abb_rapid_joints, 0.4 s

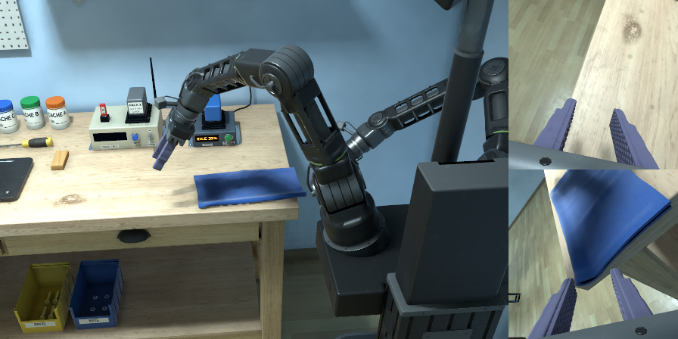R joints 14 57 43 117 1 21 -49, 347 196 34, -24 78 -58, 83 -15 -54, 44. L joints 1 0 -41 107 -54 50 82, 323 648 158, -5 52 -85, 100 9 0, 44. Torso joints 549. Camera -946 477 994, 82 -6 -57, -8 -100 -1
T_ROB_R: MoveAbsJ [13.6,56.7,42.8,116.8,1.5,21.1,-49.0], vmax, fine, tool0;
T_ROB_R: g_MoveTo 43.8;
T_ROB_L: MoveAbsJ [0.6,-0.1,-40.8,107.3,-54.3,49.9,82.4], vmax, fine, tool0;
T_ROB_L: g_MoveTo 44.0;
Set_torso [549.0];

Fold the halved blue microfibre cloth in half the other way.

T_ROB_R: MoveAbsJ [23.1,65.1,45.4,115.8,6.6,22.0,-48.8], vmax, fine, tool0;
